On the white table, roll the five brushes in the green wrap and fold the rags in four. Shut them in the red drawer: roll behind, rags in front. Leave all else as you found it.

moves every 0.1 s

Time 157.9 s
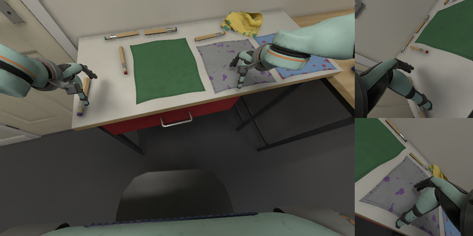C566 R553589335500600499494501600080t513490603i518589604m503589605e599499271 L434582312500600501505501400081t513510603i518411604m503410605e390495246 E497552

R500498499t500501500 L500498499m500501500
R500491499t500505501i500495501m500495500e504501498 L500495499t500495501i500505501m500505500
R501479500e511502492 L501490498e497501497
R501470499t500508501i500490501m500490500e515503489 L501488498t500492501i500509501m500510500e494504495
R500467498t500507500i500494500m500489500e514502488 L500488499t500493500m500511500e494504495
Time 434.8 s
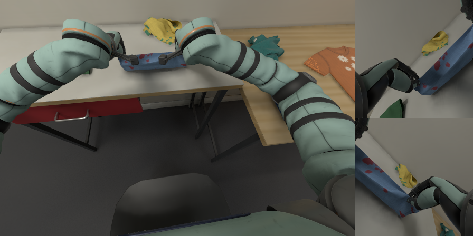C564 R504577353495594533487467593000t515538602i518550606m504547604e579567305 L456577346495594534511534407000t514462602i517450605m503455604e396564277 E492550

R502513486504500500500 L503512485504500500500
R502513486503500500500 L503512486504500500500
R502513486503500500500 L503512486504500501500
R502513486504501501500 L503513486504500501500
R502513486504501501500 L502513486503500501500
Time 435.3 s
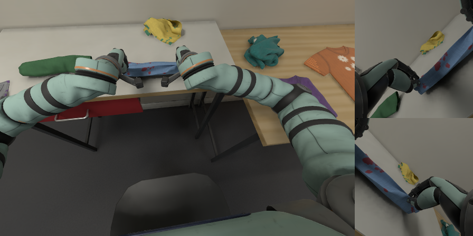C564 R505585346494592540488460591000t515538602i518550606m504547604e582574301 L458584338494591541511542410000t514462602i517450605m503455604e394571272 E492550

R502512487504500500500 L502512486503500500500e497508493
R501510488504500500500 L502510488503500500500
R501508490503500501500 L502508489503500501500
R501508490503500500500e504503497 L502506490503500501500
R502507490503500500500e504503497 L502506490503500500500
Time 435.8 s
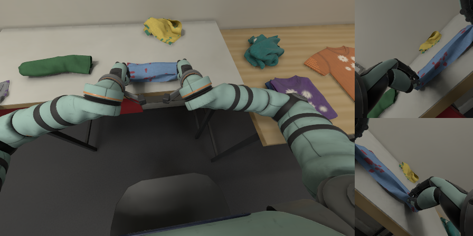C564 R505591340494589546489454588000t515538602i518550606m504547604e584579298 L459590333493588546510547412000t514462602i517450605m503455604e393576269 E492550

R502506490503500500500 L501507489503500500500
R502505490502500501500 L501506490503500501500
L501503494
R500499498501500500500
R500499499
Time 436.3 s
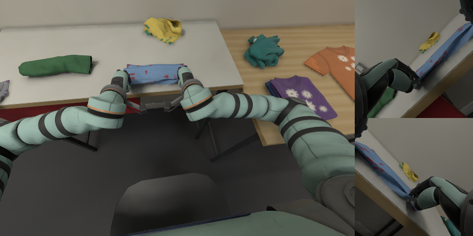C564 R506593337493587549489450586000t515538602i518550606m504547605e585582296 L459593329493586550510550414000t514462602i517450605m503455604e393579266 E492550

hold
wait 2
R501499499
R501499500
R501499500
hold
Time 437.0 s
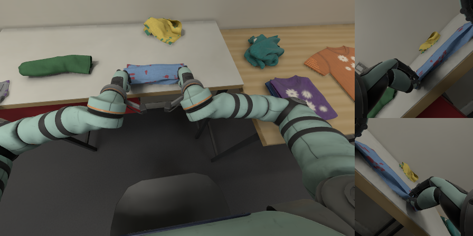C564 R506593337493587549489450586000t515538602i518550606m504547605e585582296 L459593329493587550510550414000t514462602i517450605m503455604e393579266 E492550

hold
R500498498m500490495 L500498498
R501497497t501519490i498482492m499493497 L500497498t502481490i500518492m501504497
R501497497t498501498i499494497m499501499 L500497498t500499499i500505498m500496500
R501497498t498492502i500499500m499503501 L500497498t499508502i501500500m500494502
R500497498t499484502i503507500m500510501 L501497497t498516503i500493500m500489502
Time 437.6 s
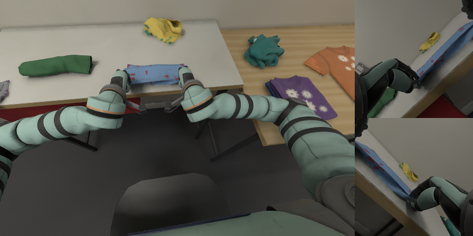C564 R506593336493587549489450586001t514535602i517549605m503549605e585582296 L459592329493586550510550414000t514464602i517451605m503452604e392579266 E492550

R500497498t499480502i502512500m500513500 L501497497t498520502i500488500m500487501
Rt499487501i501509500m500509500 L501497498t499513501i500491500m500492500
R500498498t500498500i500501500m500501500 L501497498t500501500i500499500m500501500
R501496495499500500500t500496500i499501500m500501500 L501495495t500501500i500499500m500499500
R502493491498500499500t500495500i499502500m500502500 L501492491499500499500t500501500i500498500m500498500
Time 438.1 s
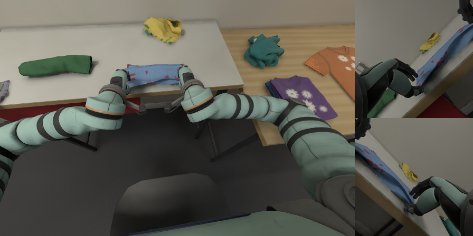C564 R507592335493587549489451586024t513521604i518557605m503558605e585582296 L459591328493587550510550414024t513479605i518442605m503443605e393579266 E492550

R502491489498500499500t500496500i500503500 L502491489498500499500t500503500e502499502
R502489490498500500500i500503500m500503500 L501489490497500500500m500498500
R504485497495500499500t500498500i500503500e498496504 L497485496494499500500t500503500i500498500m500497500
R506481504491500499500t500497500i500503500m500503500e498490507 L494480502491499499500i500497500
R507479507489500499500i500503500e498488508 L491478505489500498500t500503500i500497500m500497500
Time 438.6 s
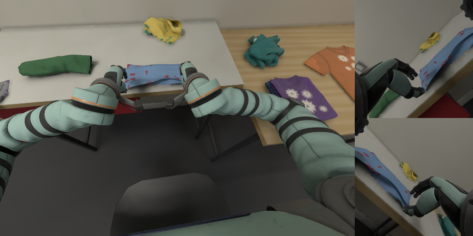C564 R508586333494591540488459591033t513516604i518562605m503562605e583582297 L458585325494591541511542410032t512483604i518438605m503438605e393577268 E492550

R508479507489500498500t500497500i500503500m500503500 L490479505489500499500
R508479507490500498500 L490479505490500499500t500503500i500497500m500497500
R508480507491500499500 L490481505491500499500
R505487504494501499500 L494488502494500499500
hold
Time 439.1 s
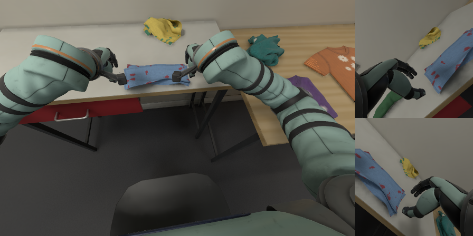C564 R512577337497597524487476596039t512514604i518565605m503565605e583575301 L453576327496597525512525404039t512486604i518435605m503435605e391568272 E492550

R500498498500500500500
hold
R500498499500499500500t500498500i500502500m500501500 L501498500500501500500t500502500i500499500m500499500
R498499500499493499500 L503499504499507500500
R496499501498487499500t500498500i500502500m500502500 L504500508498513501500t500502500i500498500m500498500
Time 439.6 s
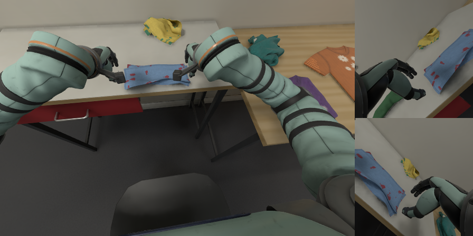C564 R512577337496597523483477596041t512512604i518566605m503566605e583575301 L454576328497597524508524403041t512487604i518434605m503434605e391568271 E492550

R495499501498484499500 L504501510497516501500
R495499501498483499500t500498500i500502500m500503500 L505500510497516501500t501502500i500498500m500498500
R496498502498484499500m500502500 L505499510498516501500
R496498501498484499500t500497500i500502500m500502500 L505499510498516500500t500503500i500498500m500498500
R496499501497484498500 L505499511498516500500t500502500
